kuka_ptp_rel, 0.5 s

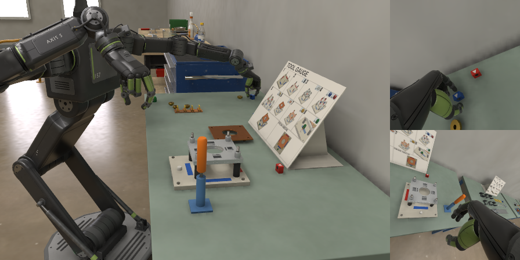R joints 94 76 -66 121 77 -89 48, 430 -329 246, 0 0 -100, 100 -8 0, 41, tips 15 19 124, 24 75 125, 6 75 126, -10 40 66, -21 39 60. L joints 75 66 -83 56 61 -53 49, 547 641 27, 0 0 -100, -67 -74 0, 18, tips 15 -23 124, 15 -70 125, 6 -43 74, -10 -40 66, -21 -39 59. Torso joints 398. Base. Camera 879 -1080 517, -33 87 -37, 93 36 2

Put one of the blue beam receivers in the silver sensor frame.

R: GRIP(41.1)
L: GRIP(13.9)
L: SET_thumb({thumb_x 0.0, thumb_y -5.1, thumb_z -0.2})
L: SET_index({index_x 0.3, index_y 4.7, index_z -0.1})
L: SET_little({little_x -1.0, little_y -0.6, little_z -0.1})
